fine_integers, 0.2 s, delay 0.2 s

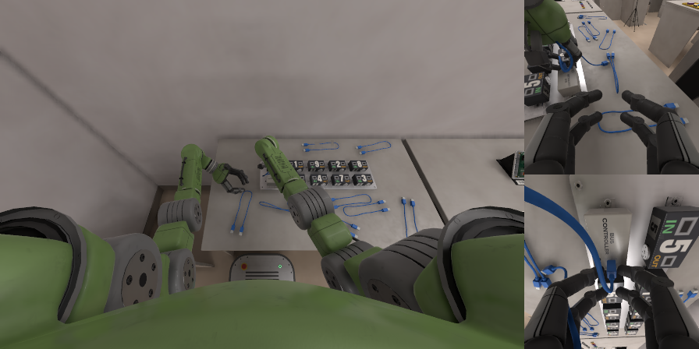R 534 -109 71, 2 -36 -93, 100 0 2, 17, tips 18 -17 146, 18 16 145, -18 13 145, -18 -13 145. L 456 91 113, -29 -77 -57, -94 34 1, 27, tips 18 22 147, 18 -21 147, -18 -21 147, -18 21 147. Base. Head 0 60. Camera 101 1 847, 49 0 -87, 0 -100 0
53395,-10919,7111,20134,20099,-3570,1735,1846,-1736,14552,1842,1599,14536,-1842,1328,14509,-1842,-1296,14534,45552,9133,11318,13008,-18539,6650,2688,1832,2158,14692,1842,-2131,14659,-1842,-2139,14673,-1842,2140,14675,0,0,0,-11,10520

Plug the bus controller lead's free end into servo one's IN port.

53325,-10868,7374,20138,20109,-3566,3019,1846,-2406,14649,1842,2386,14665,-1842,2373,14618,-1842,-2394,14624,45520,9125,11327,13010,-18542,6647,2708,1832,2089,14690,1842,-2142,14654,-1842,-2151,14668,-1842,2152,14669,2,6,-1,-32,10525
